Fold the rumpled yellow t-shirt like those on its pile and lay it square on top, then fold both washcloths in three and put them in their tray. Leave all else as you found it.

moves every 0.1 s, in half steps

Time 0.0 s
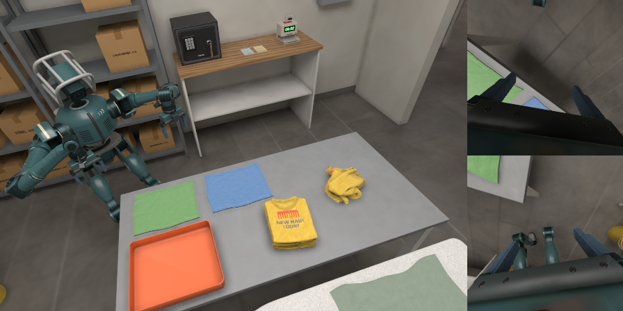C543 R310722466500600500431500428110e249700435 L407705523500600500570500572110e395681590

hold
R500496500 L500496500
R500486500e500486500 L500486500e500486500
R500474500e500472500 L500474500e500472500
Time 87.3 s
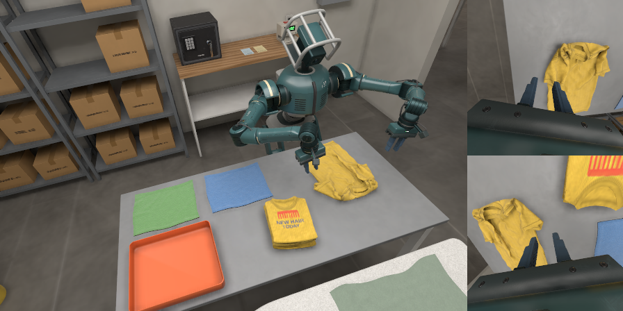C543 R566712448517598505406517470030e493680476 L658712471483598495402483488031e699679539

hold
hold
hold
L500502500
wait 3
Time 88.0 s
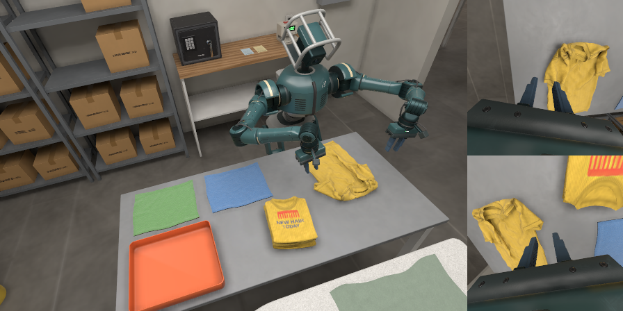C543 R566712448516598506406517470030e493680476 L658712471483598495402483488031e699679539

R506506501498498500506 L490506509500500500515
R513514501499496502500 L479512515501498498500
R515520503499494504500 L472516519501496496500
R515524503497494505500 L468520520501494496500
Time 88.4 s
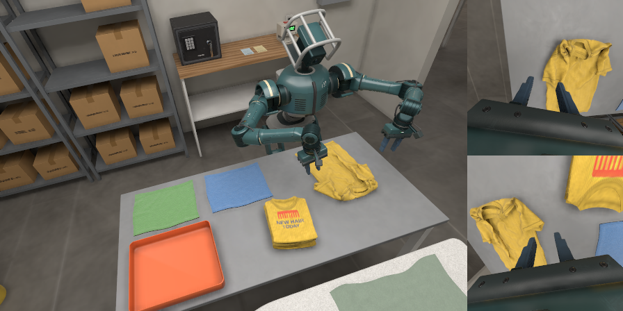C543 R569715448515599505407515468036e495681476 L654714474485599495402485486046e699679539

R518528506497494505500 L464526523503494495500
R518532508497492505500 L460528524503494495500
R518534506497490505500 L462530523503492495500
R518536506497490505500 L465532525503492495500
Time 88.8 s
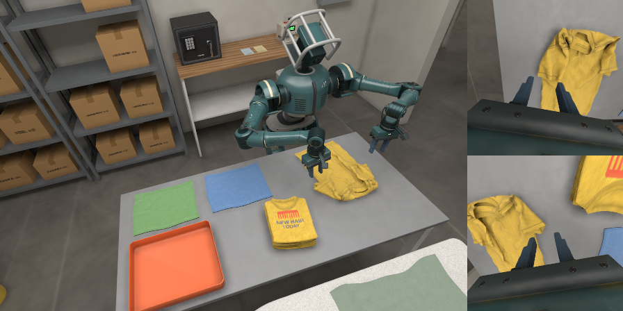C543 R572721449511599504408512463036e498683474 L646719478489599496402488482046e698681538

R520538506497490507500 L468534522503492493500
R520540506496490507500 L471536517503492493500
R517540504495490505500 L476538512503492495500
R515540503497490505500 L483536506503494495500
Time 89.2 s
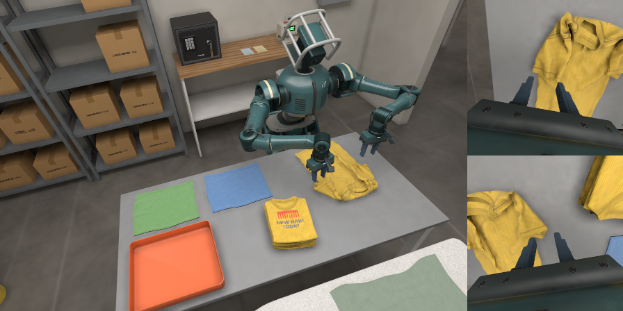C543 R577730451505600501411505454036e503686473 L639728483494600498404494474046e696684535

R513540501497492505500 L485536506503496495500
R511538502499494504500 L487536505501496496500
R509534504499494504500 L491534504501498496500
R507528503499494504500 L494530501501498496500e494504493
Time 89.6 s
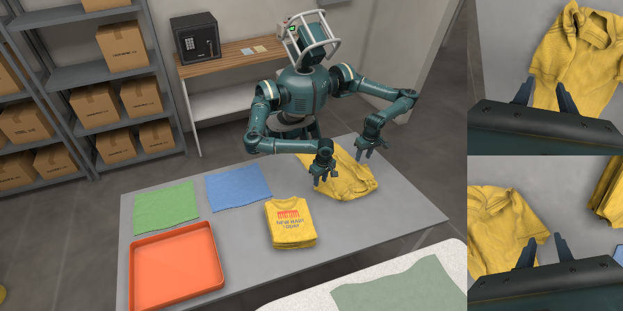C543 R579738451502600501413502450036e506689473 L637735484498600499404497472046e694687533

R505522503499494502500 L496524499
R504518501499496502500 L497518497500498498500
R502510501 L498510499
R500504500500498500500 L500504500
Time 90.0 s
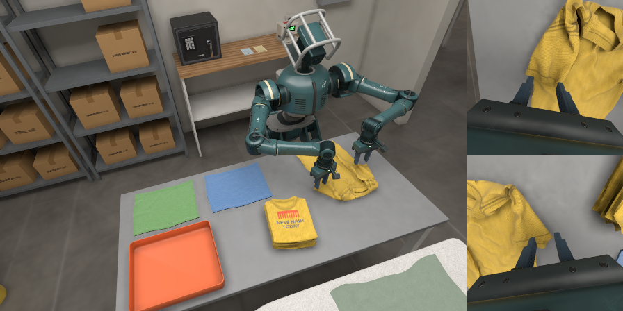C543 R580743452500600500415500447036e508691472 L636740483500600500405500470046e693688532

hold
hold
R500504500 L500504500
R500508502 L500510500
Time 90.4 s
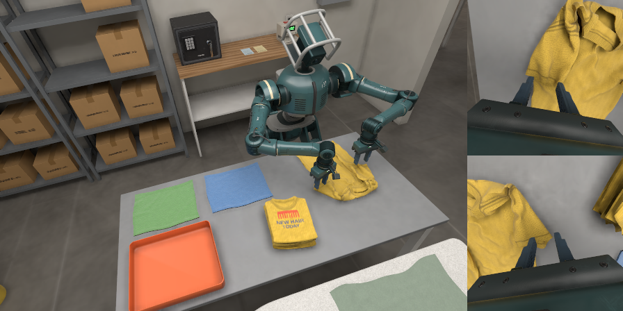C543 R580743452500600500416500446036e508691472 L636741483500600500404499470046e693688532

R500512502 L498516499
R500516502 L498518499
R501518504500502500500 L498522500502500500500
R501520504 L500524500
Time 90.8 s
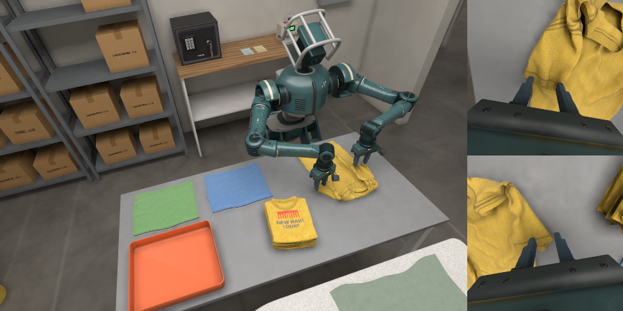C543 R580746452500600500415500447036e508692473 L635745483500600500405500470046e693690532

R500520502 L500520500
R500516502 L498518500
R500514502 L498516500
R500512500 L500512500
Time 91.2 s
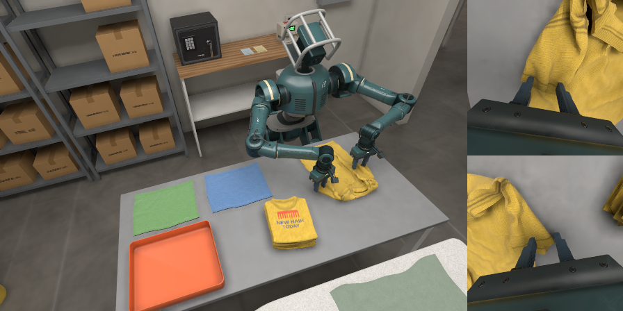C543 R580750453500600500415500447036e508694473 L635749483500600501404500470046e692692532

L500506500
hold
hold
L500500498500500500490
L500500498500500500490
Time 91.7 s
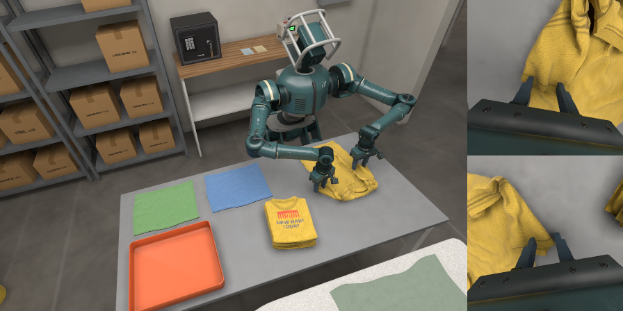C543 R580751453500600500415500447036e508694473 L635750483500600500405500470044e692693532

L500500500500500500490
L500500500500500500490
L500500500500500500490
L500500500500500500490
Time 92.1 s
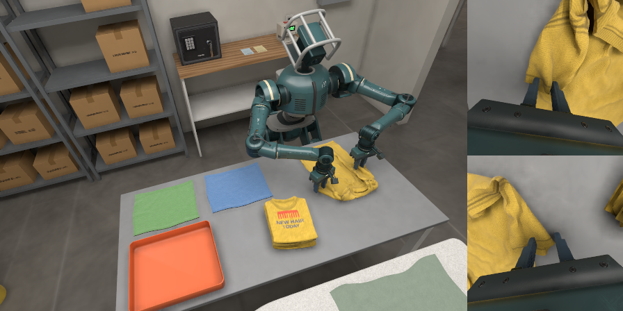C543 R580751453500600500415500447036e508694473 L635750483500600501405500470024e692693532

L500500500500500500490
L500500500500500500492
L500500500500500500493
hold
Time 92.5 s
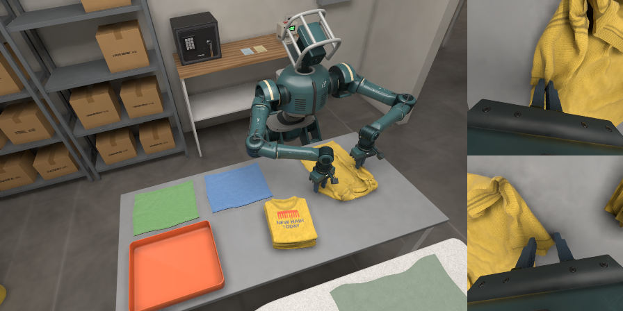C543 R580751453500600500415500447036e508694473 L635750483500600501404500470005e692693532

L500500500500500500495
hold
hold
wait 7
R500502500
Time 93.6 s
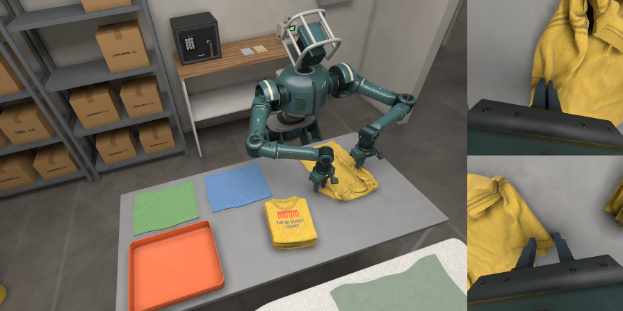C543 R580751453500600500415500447036e508694473 L635750483500600501404500470004e692693532

R500504500
R500506500
R500506500
R500506500
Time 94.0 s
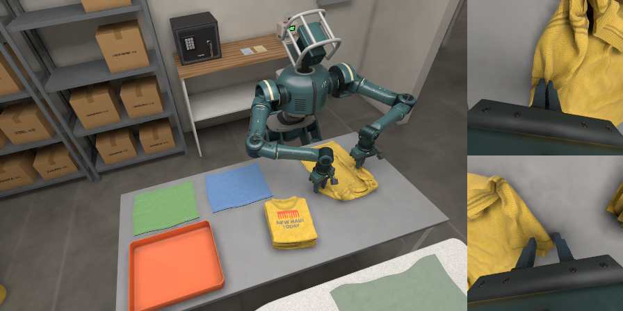C543 R580752453500600500415500447036e508695473 L635750483500600501404500470004e692693532

R500506500
R500506500
R500506500
R500506500
hold
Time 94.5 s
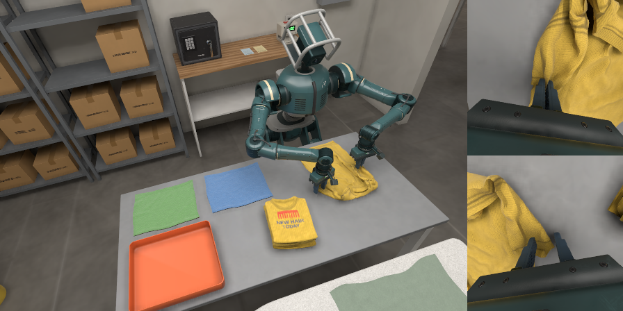C543 R580753453500600500415500447036e508695473 L635750483500600500404500470004e692693532

R498506500500500500500
hold
hold
R500504500500500502464
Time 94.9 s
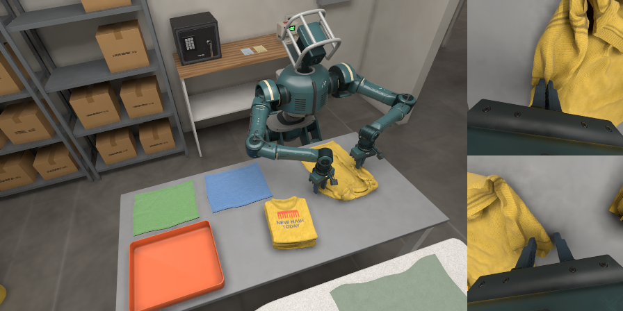C543 R580753453501600500415501447036e508695473 L635750483500600500404500470004e692693532

hold
hold
hold
R498506499
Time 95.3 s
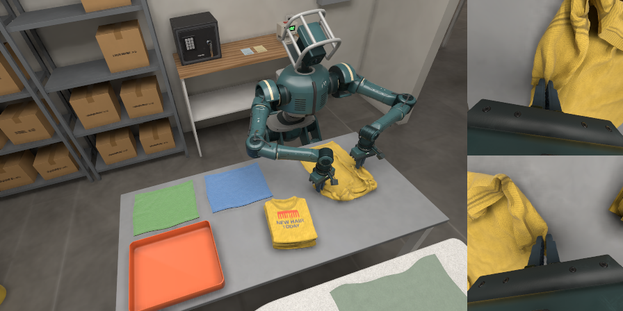C543 R580753453500600500415500447004e508695473 L635750483500600500404500470004e692693532

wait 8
R498504500
hold
R498506499500500500500
hold
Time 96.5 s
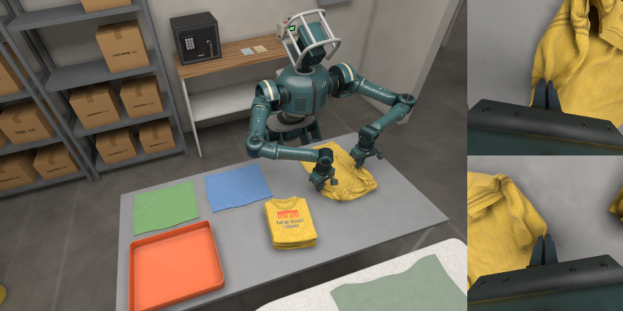C543 R580753453501600500415500447003e508695473 L635750483500600500404500470004e692693532

hold
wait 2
R496500499 L503492497500502500500
R496494499500500500500 L507486496498504500500
R497486497 L509482496499506502500
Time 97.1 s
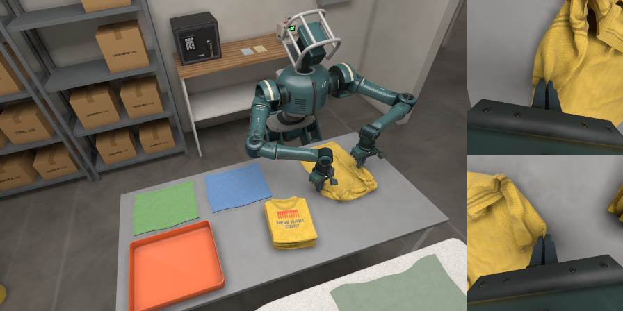C543 R580752453501600500415501447003e507695473 L636748483500600500404500472004e693692532

R499480494500500498500 L509480496500508502500
R498478492501500498500 L513478493500508502500
R497478495501500498500 L516476490499508502500
R496478493 L516476490499510502500
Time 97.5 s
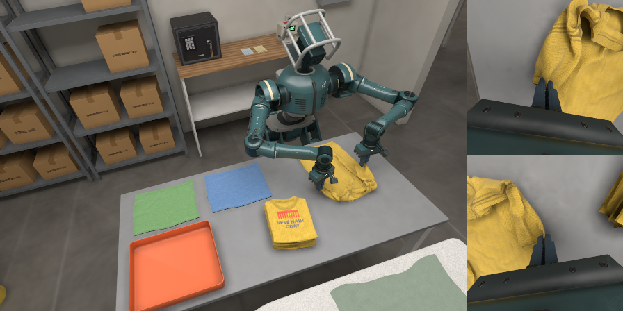C543 R579748451502600501415502447003e506693473 L639743481498600499403498478004e694690533

R498480490501500498500 L516478490499510502500
R497482488 L518482490499512502500
R495486489501498496500 L522486489499512502500
R494490491499498494500 L526492488497516503500
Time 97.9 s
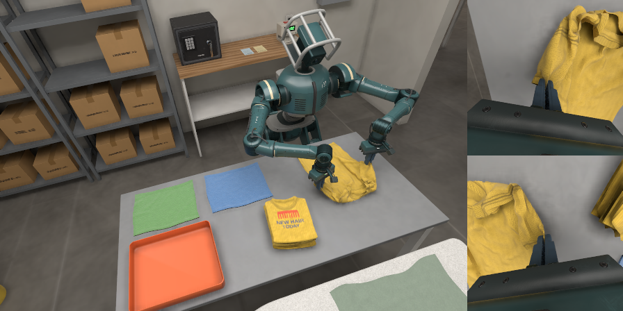C543 R579744449504600501416504447003e505692473 L642740479496600499401496485004e696688535

R493494489497498495500 L528498487494520501500
R492494485497496495500 L529502485492520502500
R492494483499496494500 L528500481492520502500
R492496481499496494500 L530500481492520502500
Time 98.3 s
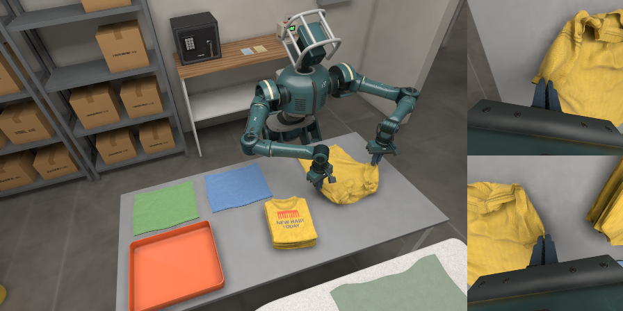C543 R577742446509600500417507444003e502691474 L649739476493600494400494502004e698688538

R492498481497496495500 L535500482492522502500
R492496481497498495500 L535500482494522501500
R494496481499498494500 L532500480494520501500
R493498479499496494500 L534502480494518501500
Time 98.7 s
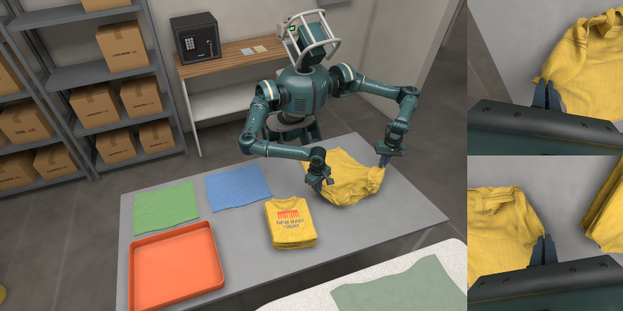C543 R575742442513599498419510442003e500691474 L656739471491599491402493519004e700688541

R491500479 L534504480494516501500
R492500481497498497500 L533502482494516501500
R492500483497498495500 L529502485494516501500
R492498483499498496500 L525502486494514501500
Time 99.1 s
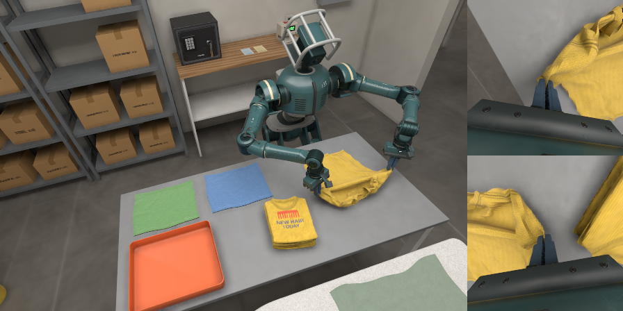C543 R574742438517599497420511440003e498692475 L664740467488599488405493531004e700688543

R492498485500498498500 L522502489496510501500
R495498487498498499500 L520502489498508500500
R497498488498498499500 L517502492498508500500
L509502496
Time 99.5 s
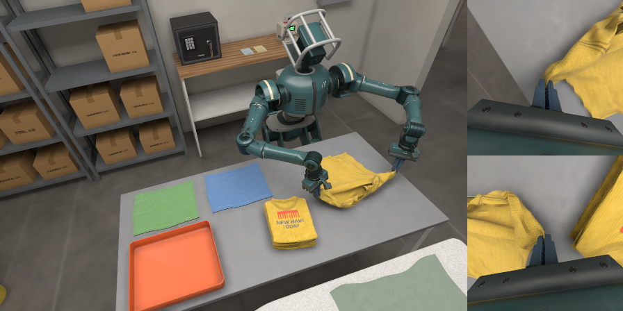C543 R573741435518598496422512439003e498692475 L668740465486598487408492538004e701689543

hold
R498500500500500500500
hold
hold
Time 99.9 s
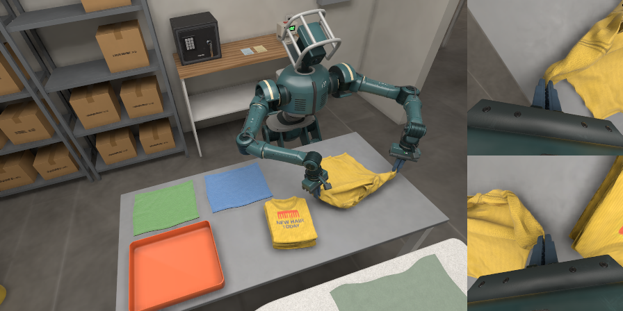C543 R572741434519598496422513439003e498692475 L668740465486598486408493539004e701689543

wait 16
R500504498 L500504500
R498508500502500500500 L500508500
R499512502 L498512500
R497514503 L497514503
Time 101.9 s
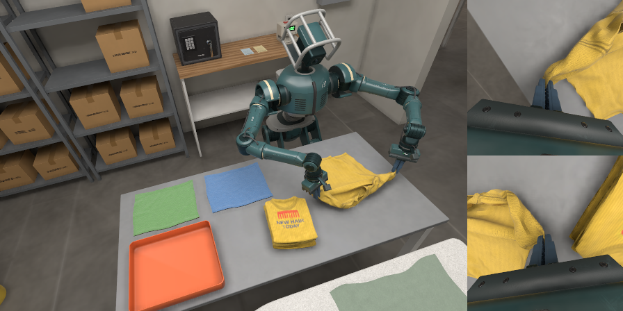C543 R572743435519598497422513439003e498692475 L668742465486598486408493539004e701689543

R497514505502502501500 L497516505502502501500
R497514507 L497516505
R498516509502502500500 L495518505
R498518509502502500500 L496518507502500500500
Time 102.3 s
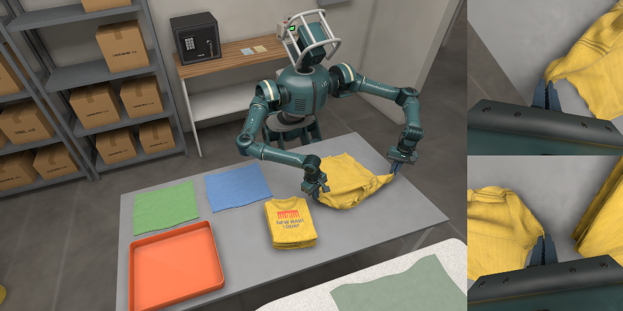C543 R572746436519598498421514441003e497694476 L667746466486598488408492539004e700691543

R498514511502502501500 L496516509
R497512513502502501500 L496512509502500501500
R495508513 L494508512502500501500
R493506516504500499500 L493506512
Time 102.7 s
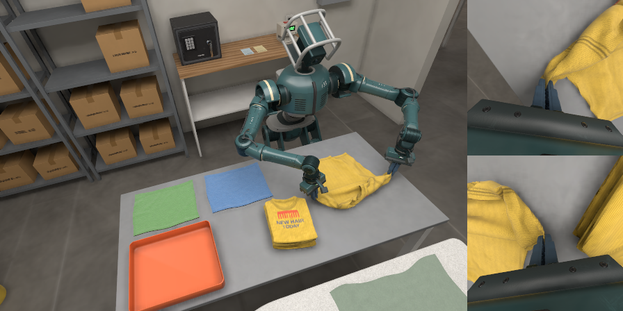C543 R571749438518598500420515442003e496695477 L666748468485598489409490539004e701692544

R494504518 L493504514502500500500
R494502518 L493502516502500501500
R493502516502500501500 L493502516502500501500
R496504517 L494504518
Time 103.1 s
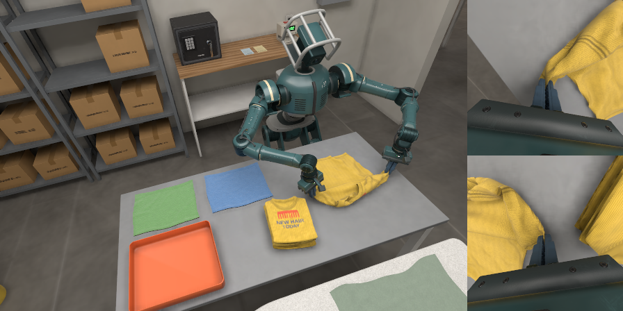C543 R570749442518598502420516442003e494695478 L664749471484598491409489539004e702692546

R496504517 L494504520502500500500
R494502520502500501500 L492502520504500501500
R492502520 L492500520
R492504520 L492500520e507490511
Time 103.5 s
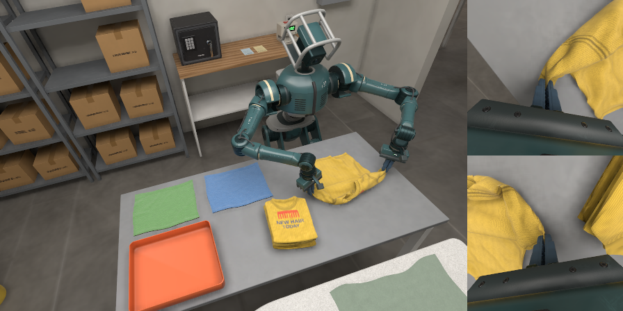C543 R569750447517598503420516443003e492696478 L663750476484598493409488539004e703692548

R494504520502498500500 L492500520e507492513
R494502520 L492500520502502500500
R494500520502500501500 L494502520
R494500518 L496500519502500501500
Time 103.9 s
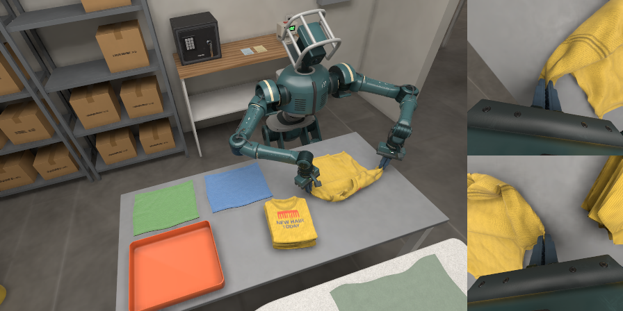C543 R567751451517598504420516442003e489696480 L661750480484599493409488539004e704691551

R496500517 L496500517
R495500515 L495500513
R495498513502500500500 L496502511
R494498512 L498502511502500500500
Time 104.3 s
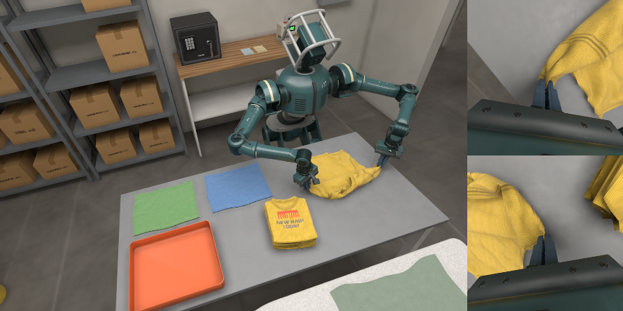C543 R566750455517598505420517443003e487696481 L660750483483598494409487539004e705691553

R497498507
hold
hold
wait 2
R499500502 L499500504
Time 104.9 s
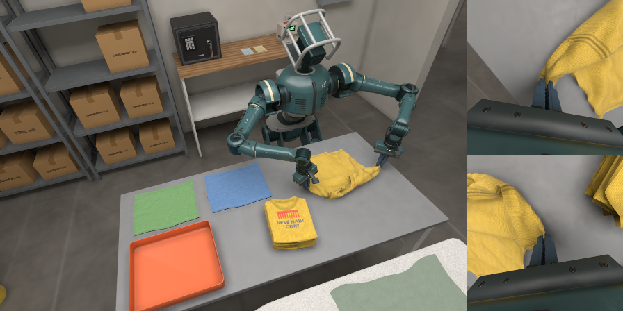C543 R566750455517598505420517443003e487696481 L660750484484598495409487539004e705691553

R497502505 L498500509
R496500507 L497500513
R496498509 L497500513
R496498511 L497500513
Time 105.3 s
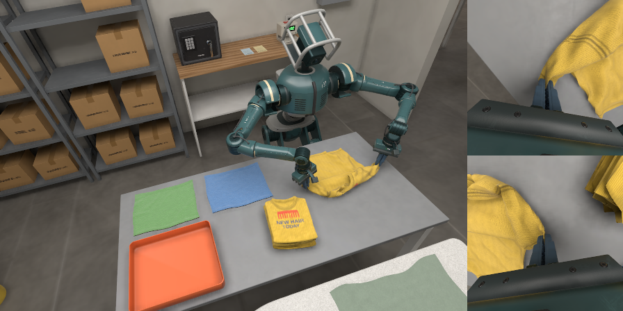C543 R565750457517598505420517443003e486696482 L659750486484598495409487539004e705691555

R495500513 L497500515
R495500513500500502500 L496502517
R497502515 L494502518
R497502515 L496502517
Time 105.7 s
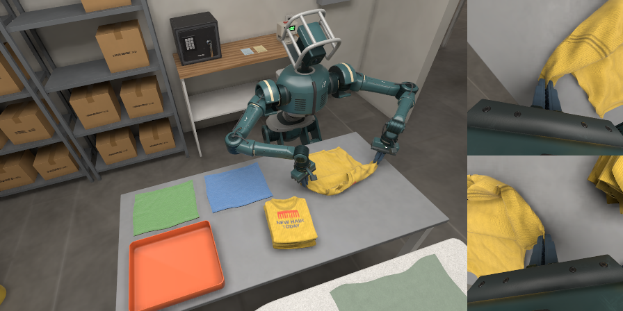C543 R565750460517598505420517443003e485696482 L658750490484598495409487539004e706691557

R495500515 L494500520
R493500516 L492500520
R493500516 L492500520
R495502515 L496500519
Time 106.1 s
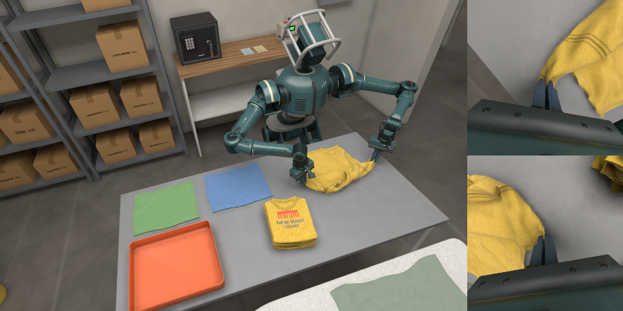C543 R564750463517598505420516443003e483696483 L656750494484598495409487539004e707691560

R495502515 L496502517
R495500515 L494502518
R495500515 L494500518
R495500515 L493500516
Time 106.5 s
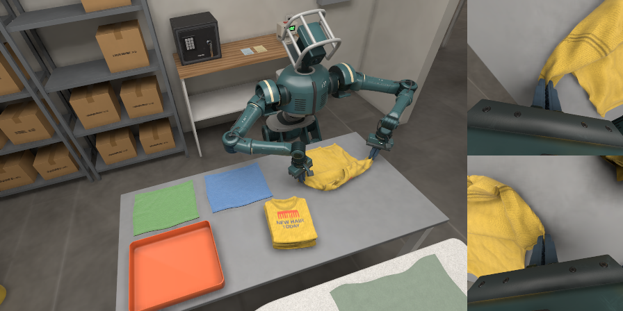C543 R563750467517598505420516443003e481696484 L655750498484599495409487539004e708691562

R497500513 L493500514
R496500511 L495500515
R496500511500498502500 L497502515
R496500509 L498500511
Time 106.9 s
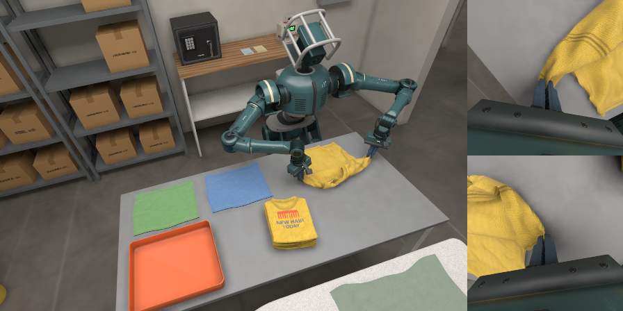C543 R562750470516599505420516442003e480696485 L654750502484598495409487539004e708691565

R497500507 L498500509
hold
R498500500
hold
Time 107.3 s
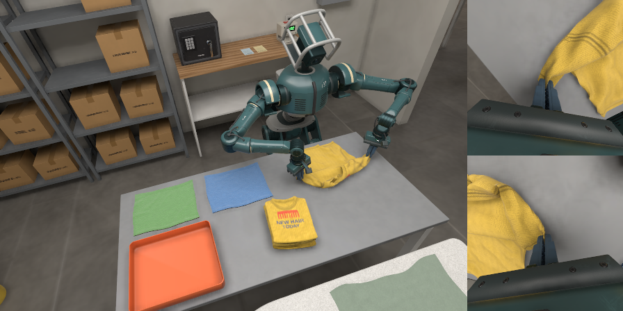C543 R561750471516599505420516442003e480696485 L654750503484598495409487539004e708691565

hold
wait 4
R500500500500500500532 L500500500500500500532
hold
hold
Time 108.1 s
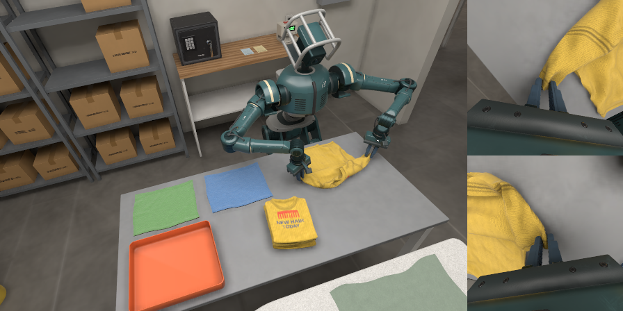C543 R561750471516599505420516442017e480696485 L654750503484598495409487539020e708691565

hold
hold
hold
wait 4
R500496500500502500500 L500496500
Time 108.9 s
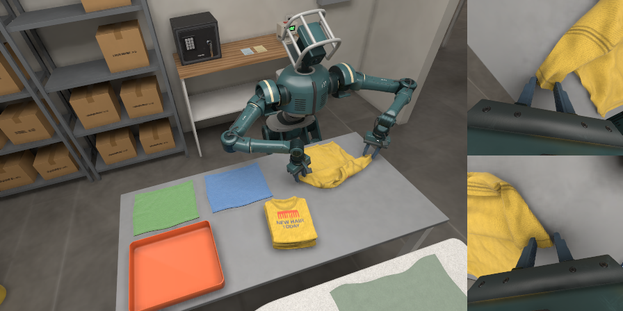C543 R561750471516599505420516442035e480696485 L654750503484598495409487539036e708691565

R500492500 L502490501500502500500
R500490500500504500500 L502488501
R498488500502504500500 L500488500500502500500
R498486500502504500500 L500486498500504500500
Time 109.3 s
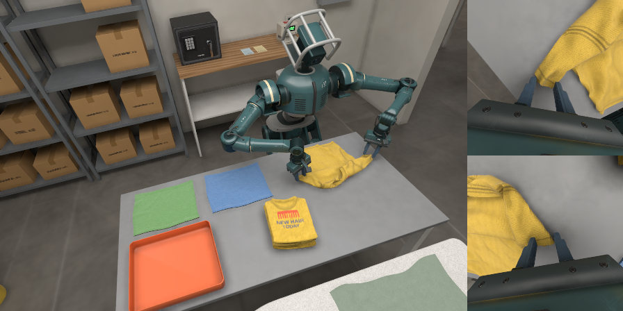C543 R561748471516599506419516444035e479695485 L654748503483598495409487540036e709690566

R500484500500506500500 L500484498500504500500
R500484500500506500500 L500482500500504500500
R500484500502506500500 L500480500500504500500
R500482500502506500500 L502480500500504500500
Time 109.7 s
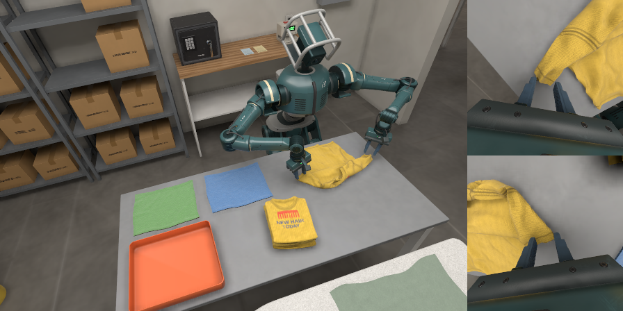C543 R561745471516598505416517448035e479694485 L654744503483598495411487543036e709689565

R500480498500508500500 L502480500500504500500
R500480498500508500500 L501480498498504500500
R500480500502508500500 L501480498498506500500
R500480500504514501500 L502478500500508500500
